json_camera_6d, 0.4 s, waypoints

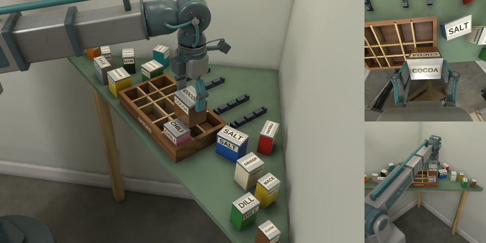R 21 -58 902, 0 75 66, 56 55 -62, 69. Camera 711, 0 -75 -66
{"arm": {"position": [0.021, -0.058, 0.902], "rotation": [0.831, -0.365, 0.420, 0.556, 0.548, -0.625], "gripper": 0.069}}

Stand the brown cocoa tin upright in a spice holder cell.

{"arm": {"position": [-0.002, -0.138, 1.006], "rotation": [0.812, -0.386, 0.438, 0.584, 0.537, -0.608], "gripper": 0.060}}
